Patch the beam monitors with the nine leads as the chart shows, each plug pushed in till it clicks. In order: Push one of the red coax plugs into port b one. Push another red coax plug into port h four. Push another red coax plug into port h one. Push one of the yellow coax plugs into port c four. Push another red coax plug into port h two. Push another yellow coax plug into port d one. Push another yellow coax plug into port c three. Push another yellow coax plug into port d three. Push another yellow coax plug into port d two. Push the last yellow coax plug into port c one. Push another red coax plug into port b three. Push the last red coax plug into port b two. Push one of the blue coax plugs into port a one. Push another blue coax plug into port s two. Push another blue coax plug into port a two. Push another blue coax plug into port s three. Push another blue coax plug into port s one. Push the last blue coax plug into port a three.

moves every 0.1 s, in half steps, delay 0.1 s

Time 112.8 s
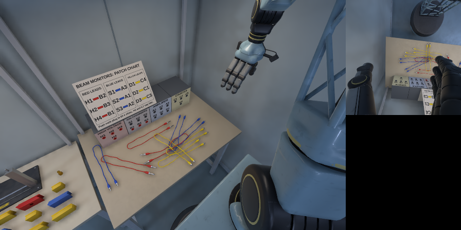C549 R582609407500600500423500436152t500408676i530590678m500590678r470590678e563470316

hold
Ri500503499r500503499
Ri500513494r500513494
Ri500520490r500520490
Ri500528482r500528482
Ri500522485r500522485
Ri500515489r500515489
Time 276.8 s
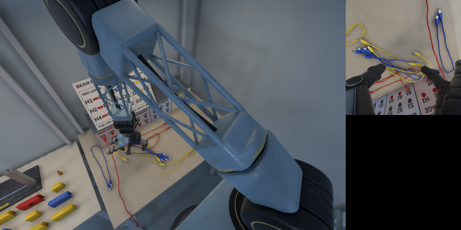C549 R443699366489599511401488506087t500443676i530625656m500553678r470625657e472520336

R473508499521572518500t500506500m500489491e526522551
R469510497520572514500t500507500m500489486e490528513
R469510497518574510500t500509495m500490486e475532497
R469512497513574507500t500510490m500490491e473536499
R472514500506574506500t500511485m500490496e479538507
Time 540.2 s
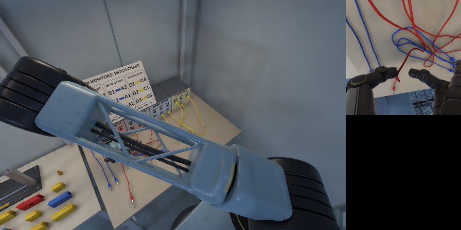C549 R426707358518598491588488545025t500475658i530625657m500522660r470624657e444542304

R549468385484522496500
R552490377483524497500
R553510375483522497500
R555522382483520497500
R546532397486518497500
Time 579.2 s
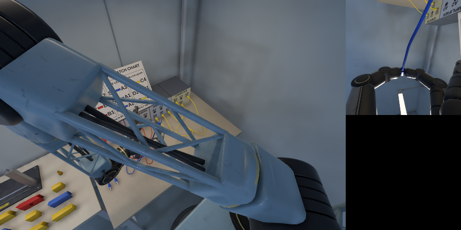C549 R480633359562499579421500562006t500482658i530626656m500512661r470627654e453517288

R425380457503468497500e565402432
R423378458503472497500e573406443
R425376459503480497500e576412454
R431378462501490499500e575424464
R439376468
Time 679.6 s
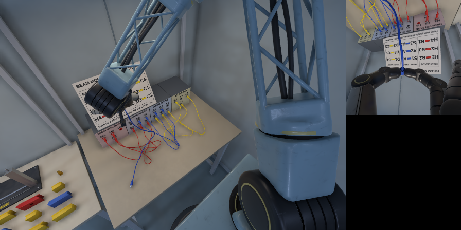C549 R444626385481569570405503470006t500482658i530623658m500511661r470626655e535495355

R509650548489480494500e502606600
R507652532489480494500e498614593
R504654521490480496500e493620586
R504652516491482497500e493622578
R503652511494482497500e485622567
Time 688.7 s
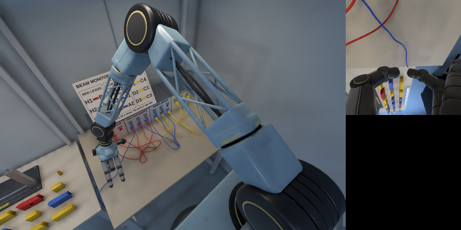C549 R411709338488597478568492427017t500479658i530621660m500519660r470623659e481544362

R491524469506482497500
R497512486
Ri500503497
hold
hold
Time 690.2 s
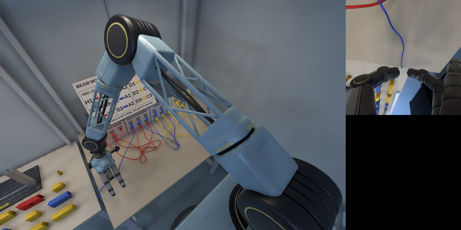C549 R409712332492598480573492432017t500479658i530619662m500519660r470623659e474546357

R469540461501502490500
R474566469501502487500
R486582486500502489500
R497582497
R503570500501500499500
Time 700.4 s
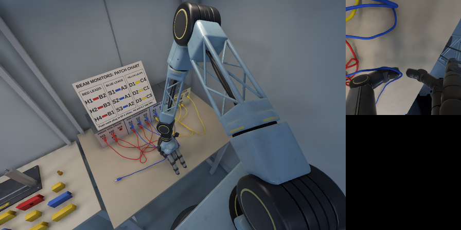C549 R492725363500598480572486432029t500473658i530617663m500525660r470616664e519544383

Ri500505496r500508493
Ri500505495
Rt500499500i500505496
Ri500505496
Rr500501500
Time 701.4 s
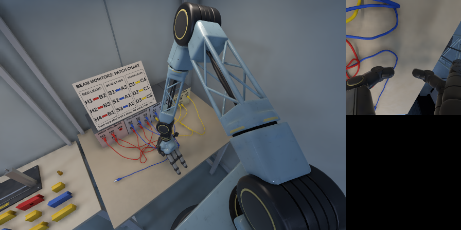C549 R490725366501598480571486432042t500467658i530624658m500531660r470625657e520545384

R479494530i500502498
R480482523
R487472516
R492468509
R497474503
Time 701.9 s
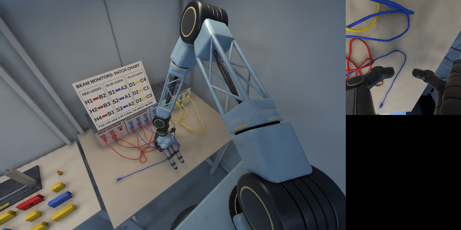C549 R487719370501598481572486432042t500467658i530623659m500531660r470625657e526543385

R499486499
R500494500
hold
hold
hold
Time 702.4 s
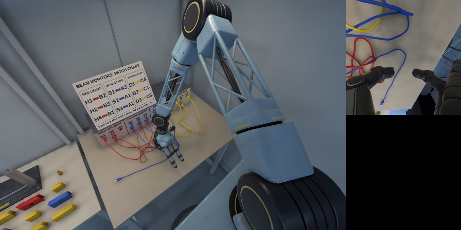C549 R487718370500598480572486432042t500467658i530623659m500531660r470625657e527542384

R500482500499502501500t500503500i500502498m500498500e507484496
R496460499499504501500t500506500m500495500e517468491
R482434490499508504500
R462424476497512506500m500495500
R429438461496516507500t500503500m500495500
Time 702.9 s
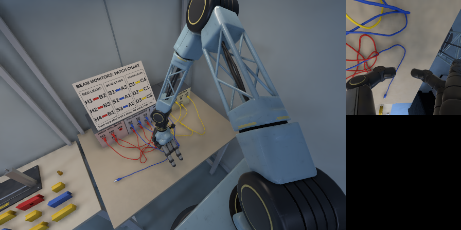C549 R483707368497598480568487428032t500472658i530622660m500527660r470625657e530532381

R401462447494520509500
R387486438493522510500t500503500
R385496437494522511500t500500499m500497499
R388502437494522514500t500505497i500499500m500490495r500497503
R385502437496524513500t500501500i500503497m500499500r500500499
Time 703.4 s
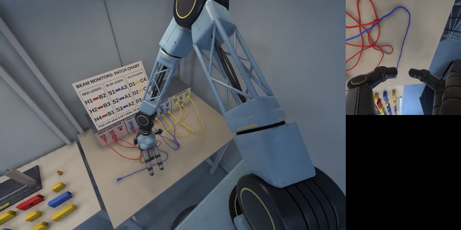C549 R456702354485596477554489417023t500474657i530621660m500520659r470624657e517531377

R388504440496522513500t500503499i500502498m500496499r500499501
R394504443497518511500t500499501i500505496m500505503r500502498
R409504450499514510500i500505496
R425504459499510507500t500499501
R445502471500506506500i500503497r500502498
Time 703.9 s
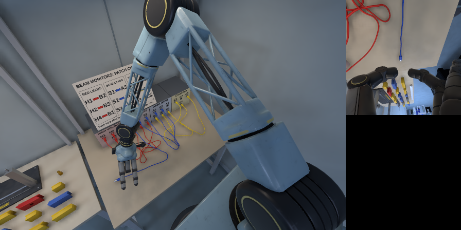C549 R431703340474594478542490410023t500475658i530623659m500522660r470622659e497534369

R465500482500504503500
R484498490
R496500496
hold
hold
hold
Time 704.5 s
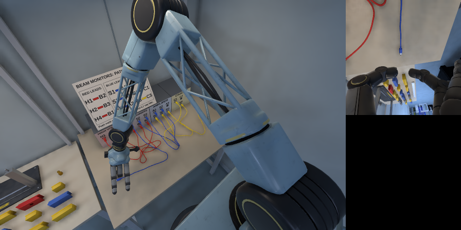C549 R426703337472594478540491409024t500475658i530624657m500522660r470622659e493534366

hold
hold
R499514499499500504500
R496532499496500507500
R494552497490500513500
R491562494487500518500
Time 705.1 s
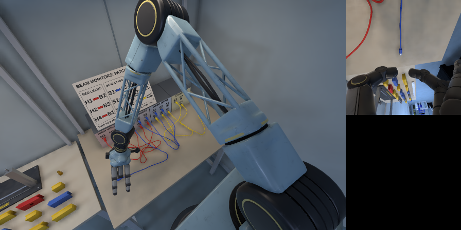C549 R425709337468592476541490409024t500475658i530624657m500522660r470623659e496542371

R491566494485502521500
R493560496485502521500
R494556497486502520500
R496554499486502520500
R494558497489502517500
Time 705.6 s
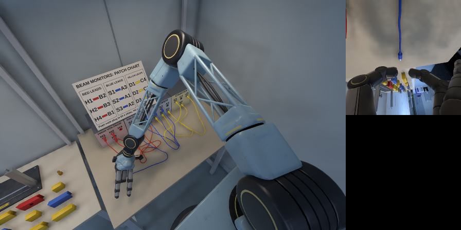C549 R423724335454582465542486410024t500475658i530624657m500522660r470623659e515573388

R496564499492502514500
R494556497493502510500
R497544500
R499522501
R501510499
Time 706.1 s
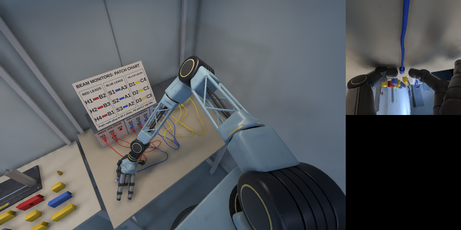C549 R422735335448576462542484411023t500476657i530624657m500522660r470623659e526594392

hold
hold
hold
Rt500502501m500497500r500502498
Rt500504501m500495500
Rm500495500
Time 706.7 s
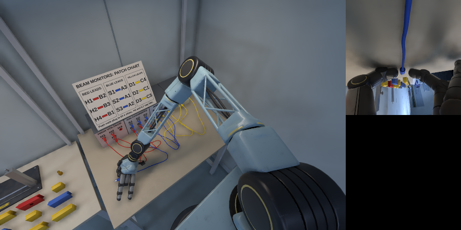C549 R422735335448577463542485411021t500477657i530624657m500521660r470622659e525593392

R503506497499500499500t500503501m500495500
Rt500502502m500495500
Rt500502502m500495500
Rt500502501m500495500
Rt500503501m500495500
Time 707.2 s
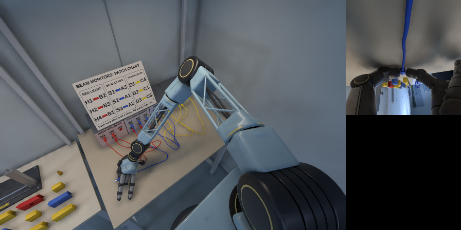C549 R422735336448577463542485411009t500481657i530624657m500514660r470622660e525593392

Rt500499500m500498499
Rt500505497i500496503m500489493r500501499
Rt500511494i500493506m500481487r500497502
Rt500515492i500492506m500476483r500493505
Ri500492506r500493506
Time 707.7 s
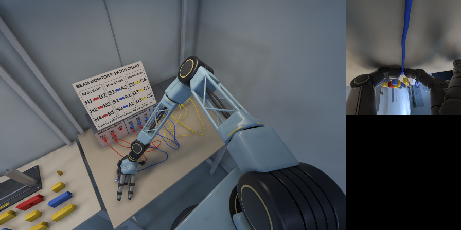C549 R422735336448577462542485411007t500482657i530619662m500512660r470615665e525593392

Rt500515492i500492506m500475483r500495503
Ri500492505r500498501
Ri500492505r500497502
Ri500492505r500493504
Ri500502498r500502498
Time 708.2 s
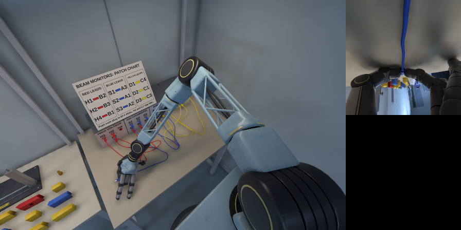C549 R422735335448577462542484411006t500482657i530613666m500512660r470609669e525594392

Ri500514489r500512491
hold
Ri500512490r500514489
Rr500510492
Ri500501499
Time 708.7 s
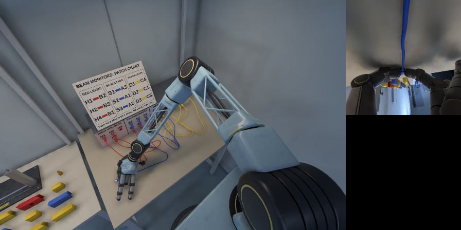C549 R422735335448577462542484411006t500482657i530627654m500512660r470623658e525594392

Ri500499501
Ri500498502
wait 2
R504484504
R509460511
R517418523500506500500
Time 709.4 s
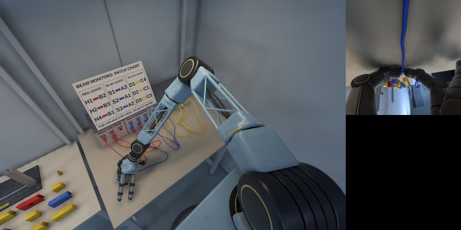C549 R422733336448577462542484411006t500482657i530626656m500512660r470626656e527590393

R530390532500514500500
R547380552500522500500
R563392570500528500500
R577416590500534500500e605406499
R587442603500538500500e612434498
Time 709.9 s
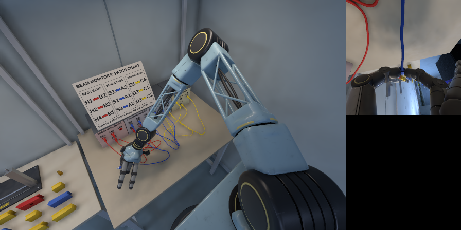C549 R435706351442577474523485404006t500482657i530626656m500512661r470626656e540560392

R597466613500542500500e616454497
R600480618501544501500e605464494
R595498611501546501500e586478492
R591502613500548500500
R593502614500548500500
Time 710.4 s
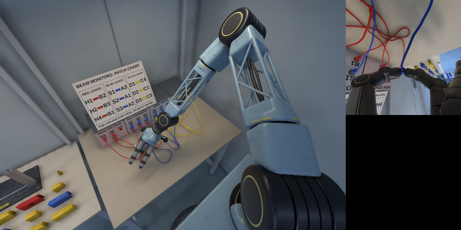C549 R458702380436577498485485402006t500482657i530626656m500512660r470626656e565552391

R595500617503548500500
R595502614503548500500e552484487
R591504613501548499500e545486488
R593502614501546499500e542488488
R593500620503544497500e535490490
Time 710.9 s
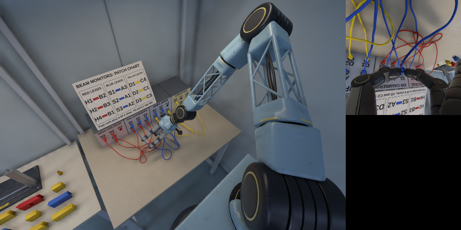C549 R482702410441577524447486417006t500482657i530626656m500512660r470626656e580548388

R593504623503540497500e534496491
R587512625501538499500
R567524626501534499500
R543534621501528499500
R513540606501520499500
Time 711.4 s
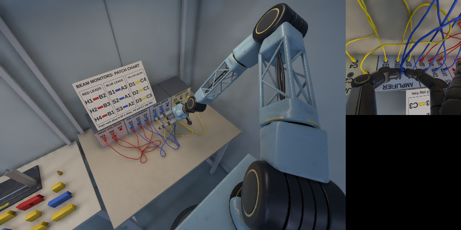C549 R502706441452577542424487437006t500482657i530626656m500512660r470626656e585552388

R495542585501512499500
R482530558
R479518538e477530511
R485508518e486514506
Re492504503
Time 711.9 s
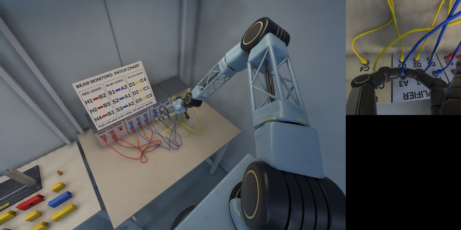C549 R500713456455577544420487441006t500482657i530626656m500512660r470626656e580561391

hold
hold
hold
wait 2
R497498500
R493498501
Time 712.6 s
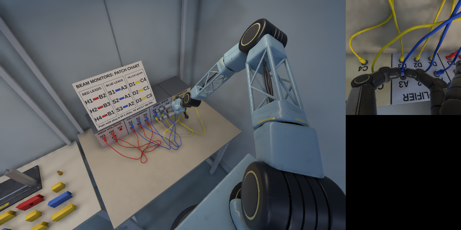C549 R499713456455577545420488441006t500482657i530626656m500512660r470626656e579560391

R490496501
R489496503
R489496503
R490498504
R493498504
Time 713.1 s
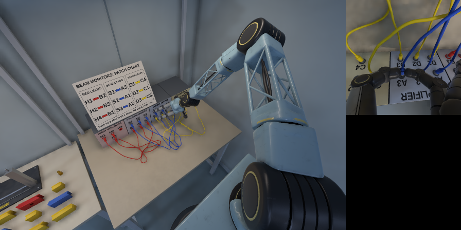C549 R497712456455577545420487441006t500482657i530626656m500512660r470626656e577560392

R494498506
R493498507
R493498510
R493500510
R494500509
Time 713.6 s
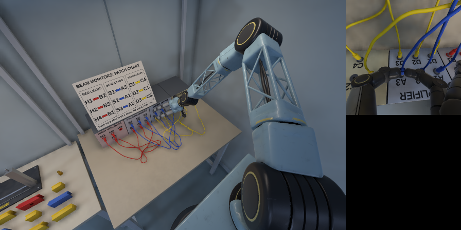C549 R495712459455577545420488441006t500482657i530626656m500512660r470626656e575560392

R494500506
R493498507
R492498509
R492496509
R489496511
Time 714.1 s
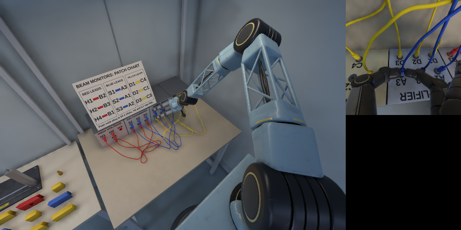C549 R495712459455577544420487441006t500482657i530626656m500512660r470626656e574560392

R487496513
R486496514
R487496516
R487498516
R487498516
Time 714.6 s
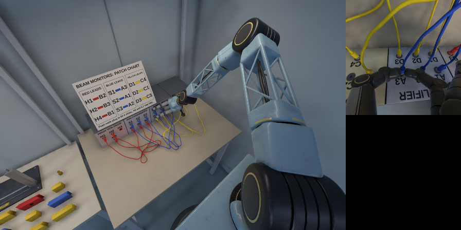C549 R493711460455577544420487441006t500482657i530626656m500512660r470626656e573560392

R486498514
R485498516
R485498516
Rr500500499
R487498510500506500500r500501499
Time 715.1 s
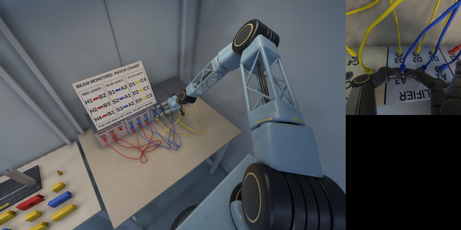C549 R493712462454577544422488439006t500482657i530626656m500512660r470627654e574562392

Rr500499500
R489498509r500498502
hold
hold
hold
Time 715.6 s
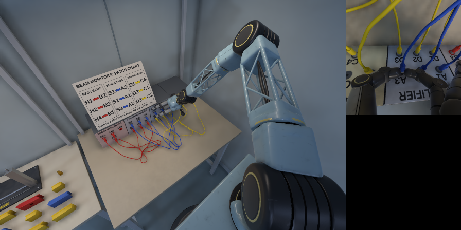C549 R492712462453577544422488439006t500482658i530626656m500511660r470628653e574562392

R492498506
R496498501
R497498497
R500498494
R503498491
R504500490r500498502
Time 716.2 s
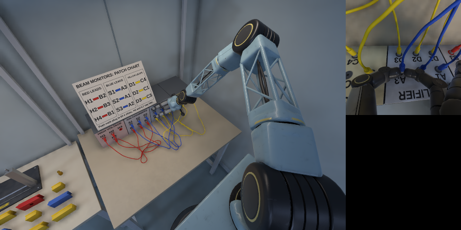C549 R493711461454577545421488440006t500482658i530626656m500511660r470626655e574560392

R506500489r500496504
R507500490r500499502
R507500490r500501500e511498497
R507500490e514500497
R508500489e511496497
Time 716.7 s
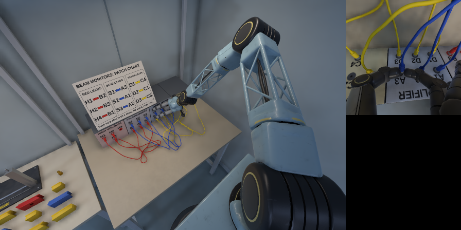C549 R494711458455577545420488441006t500482658i530626656m500511660r470625657e575560392

R506498489
R506500489
R507502490
R508500491
R508500491
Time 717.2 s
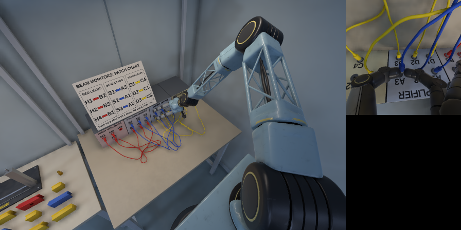C549 R496711456455577545420488441006t500482658i530626656m500511660r470625656e576559391

R507500490
R506500491
hold
hold
hold
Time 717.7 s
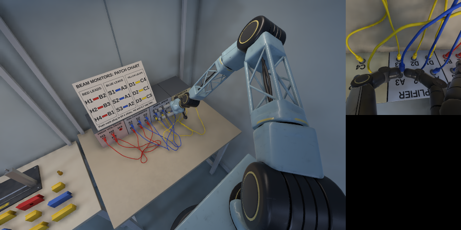C549 R497711454455577545420488441006t500482658i530626656m500511660r470625656e577558391

hold
R511494483
R522486460500498500500
R531472429500494500500
R528460407500488500500e552454476
R518452391500480500500
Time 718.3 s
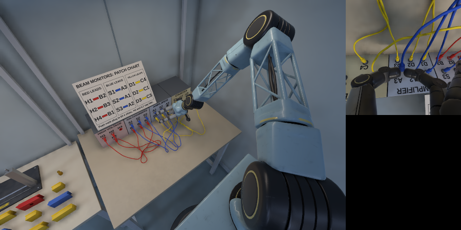C549 R503705439453577543423488437006t500481659i530626656m500511660r470626656e584551388

R506448385499474501500
R489452383499468501500
R477460378499464501500
R463476379499460501500e531490486
R451490381497456503500e524508496
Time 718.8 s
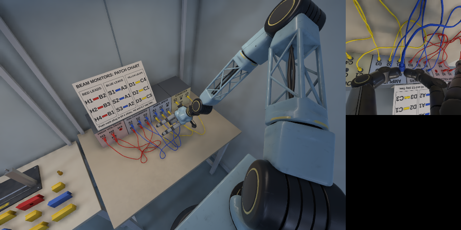C549 R499696412443577529442488420006t500481659i530626656m500510660r470626656e593541382

R444502386497454503500e513522504
R439508389497454500500e497530511
R436516389497452500500e489538517
R436522389497452500500
R436526391497452503500
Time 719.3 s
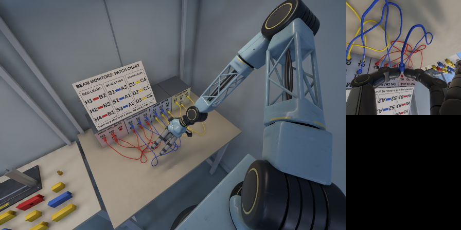C549 R483699380436577501482486403006t500481659i530626656m500510660r470626656e589547385

R433528391496454501500
R432532396497454500500
R427538397499456499500
R425550406497460500500
R426562413497462500500
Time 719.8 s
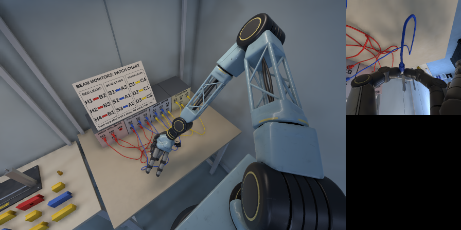C549 R466708356440577478516485402006t500481659i530626656m500510660r470626656e571560392

R429578427499466499500
R430586437500470500500
R442588454500476500500
R459580468500484500500
R479562485500492500500
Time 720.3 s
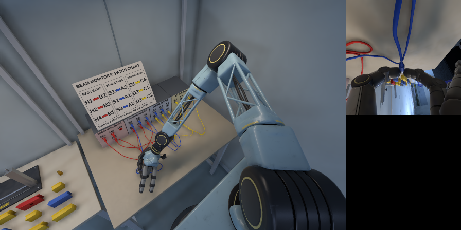C549 R451729341447577464539484409006t500481659i530626656m500510660r470626656e553585396

R490544490
R499524499
hold
hold
hold
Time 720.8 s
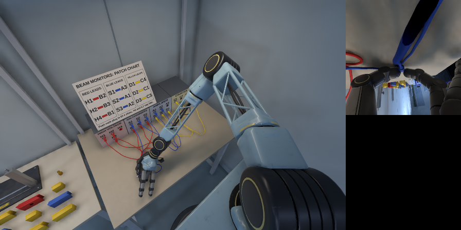C549 R450734340447576463540484410006t500481659i530626656m500510659r470626656e551591396

Rt500503499i500499501m500498498r500499501
Rt500500499m500509501
Rt500496499m500514501
Rt500492499m500516500
Rt500491500m500508500
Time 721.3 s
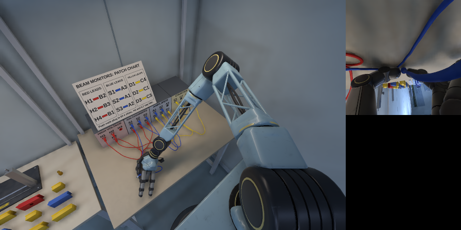C549 R450735340447577463540484410022t500478657i530625657m500524660r470625657e551591396

Rt500492500m500501500
Rt500494501
Rt500495501
Rt500497502
Rm500499500
